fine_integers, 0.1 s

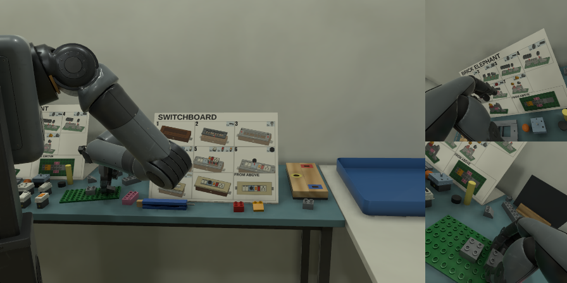R 458 -292 789, 4 19 -98, 97 -22 0, 26, tips 17 26 123, 25 69 125, 6 68 124, -14 43 56. L 603 -59 1045, 0 0 -100, -100 0 0, 96, tips 17 13 122, 29 -106 123, 6 -107 125, -18 -107 121. Base. Camera -830 -177 1286, 89 -36 -27, -38 -92 -3
45821,-29232,78875,-23548,-18762,-2206,2619,1696,2555,12314,2548,6855,12458,560,6793,12404,-1355,4269,5631,60274,-5852,104459,22212,-22216,30,9600,1685,1263,12196,2906,-10597,12349,560,-10689,12459,-1799,-10703,12099,0,0,0

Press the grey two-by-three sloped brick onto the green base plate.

46031,-29326,78460,-23556,-18730,-2173,1104,1889,4418,11816,2450,5912,12234,560,5855,12092,-1342,4253,5642,60351,-5886,104399,22210,-22213,19,9600,1684,1263,12196,2906,-10597,12349,560,-10689,12459,-1799,-10703,12099,6,-1,3
